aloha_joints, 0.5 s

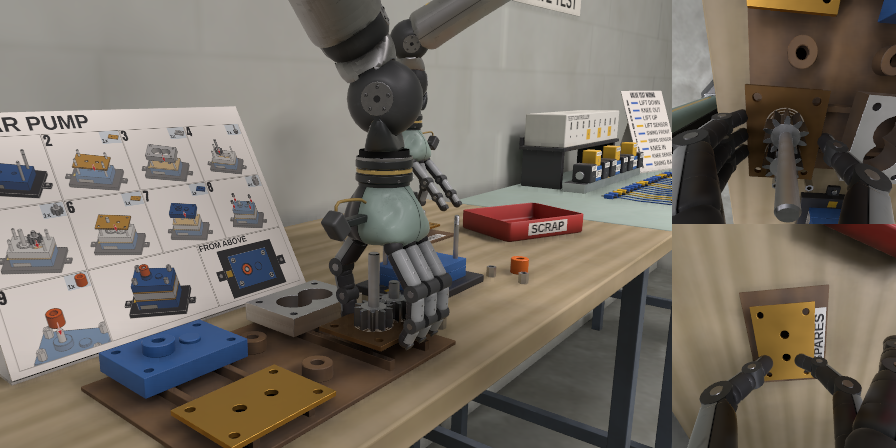R joints 83 19 -124 53 -56 15 -49, 644 -237 70, 0 0 -100, -100 1 0, 24, tips 0 -22 145, 23 103 129, 0 20 147, -23 102 129. L joints 78 47 -124 118 -54 -26 -25, 345 233 47, 0 0 -100, 100 -1 0, 78, tips 0 48 145, 23 -48 147, 0 -47 147, -23 -47 147. Torso joints 926. Base. Camera -32 737 287, 65 -73 -21, -75 -66 -1
[1.370, 0.818, -2.168, 2.066, -0.946, -0.457, -0.438, 0.62, 0.000, 0.048, 0.145, 0.023, -0.048, 0.147, 0.000, -0.047, 0.147, -0.023, -0.047, 0.147, 1.448, 0.326, -2.160, 0.922, -0.977, 0.266, -0.848, 0.19, 0.000, -0.022, 0.145, 0.023, 0.103, 0.129, 0.000, 0.020, 0.147, -0.023, 0.102, 0.129, 0.926, 0.000, 0.000, 0.000]

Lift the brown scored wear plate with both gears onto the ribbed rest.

[1.334, 0.811, -2.173, 2.032, -0.903, -0.472, -0.474, 0.50, 0.000, 0.016, 0.140, 0.023, -0.029, 0.146, 0.000, -0.029, 0.146, -0.023, -0.030, 0.146, 1.448, 0.327, -2.159, 0.924, -0.976, 0.264, -0.848, 0.19, 0.000, -0.023, 0.145, 0.023, 0.103, 0.129, 0.000, 0.020, 0.146, -0.023, 0.102, 0.129, 0.926, 0.000, 0.000, 0.000]
